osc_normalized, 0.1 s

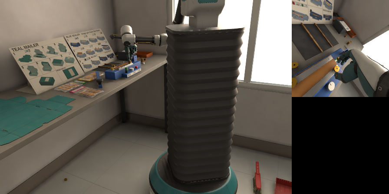R 341 -447 881, 0 0 -100, -22 -98 0, 33, tips 15 23 124, 24 71 125, 6 71 125, -10 40 66, -21 39 59. Base. Camera 395 1231 1277, -9 -92 -38, -99 11 -5

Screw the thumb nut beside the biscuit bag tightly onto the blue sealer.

[0.030, 0.005, 0.009, 0.001, -0.001, 0.120, 0.23, 0.000, 0.000, 0.000, 0.000, 0.000, 0.000, 0.000, 0.000, 0.000, 0.000, 0.000, 0.000, 0.000, 0.000, 0.000, 0.000, 0.000, 0.000]
